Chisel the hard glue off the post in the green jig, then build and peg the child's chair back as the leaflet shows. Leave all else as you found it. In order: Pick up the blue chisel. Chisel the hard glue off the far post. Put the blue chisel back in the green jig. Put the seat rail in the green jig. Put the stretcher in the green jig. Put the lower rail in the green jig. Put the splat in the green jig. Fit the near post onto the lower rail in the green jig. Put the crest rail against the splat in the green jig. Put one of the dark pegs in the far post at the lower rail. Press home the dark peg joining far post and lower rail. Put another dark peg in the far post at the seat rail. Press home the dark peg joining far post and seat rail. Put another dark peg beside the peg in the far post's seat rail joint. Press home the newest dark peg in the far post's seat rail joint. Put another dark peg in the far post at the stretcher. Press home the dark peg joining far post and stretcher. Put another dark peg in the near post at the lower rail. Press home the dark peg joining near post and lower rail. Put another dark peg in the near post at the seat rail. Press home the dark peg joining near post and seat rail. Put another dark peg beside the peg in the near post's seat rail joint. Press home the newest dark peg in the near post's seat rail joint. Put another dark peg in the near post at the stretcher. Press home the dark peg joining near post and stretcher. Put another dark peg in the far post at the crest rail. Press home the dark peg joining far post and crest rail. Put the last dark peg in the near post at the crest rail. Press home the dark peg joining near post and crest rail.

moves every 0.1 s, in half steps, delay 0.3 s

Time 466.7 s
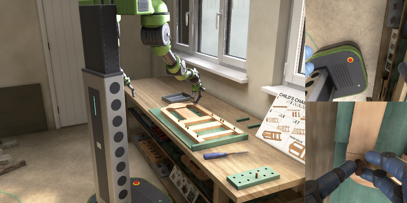C518 R576676772493600498420494440006t500492645i512520647m488510646e532591688 L442661771499600500595501531111t500565646i512437647m488437647e435624682

hold
Rt500499500m500497499
Rt500500499m500499500
Rt500499500i500502500m500501500
Rt500498500i500503500m500503500
R501494496t500496500i500505500m500504500
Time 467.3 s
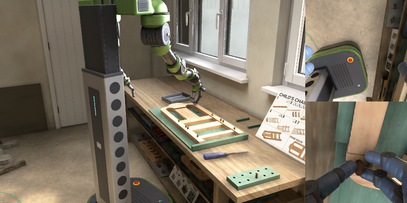C518 R576677772493600498420494440006t500492645i512520647m488511646e532590688 L442661771499600500595501531111t500565646i512437647m488437647e435624682

R501488496t500490500i500506500m500508500
R499482494t500490501i500503500
R498478496i500499500
R494476494i500495500
R490478493499500497500t500498500i500494500
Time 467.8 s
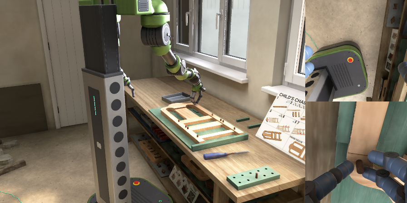C518 R576676772493600498420494440016t500487645i512525647m488515646e532590688 L442661771499600500595501531111t500565646i512437647m488437647e435624682

R483484489502500494500i500496500
R477486487501500491500
R477490485501500491500
R478490486
R482496488502500494500
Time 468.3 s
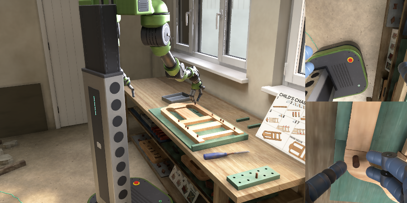C518 R575672772495600499420495440024t500479645i512521647m488520646e530595684 L442661771499600500595501531111t500565646i512437647m488437647e435624682

R486500493
hold
hold
hold
R499500497
